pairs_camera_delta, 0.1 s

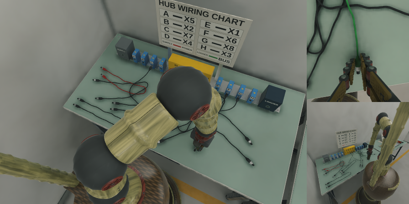R 227 219 1030, 9 45 89, 80 50 -33, 14. Base. Camera 1923, -9 -45 -89

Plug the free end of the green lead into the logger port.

position x=+22 y=-27 z=-31 rotation rx=-1.1 ry=-5.4 rz=-10.7 grip=-6 | base forward=+0 left=+0 turn_left=+0.0
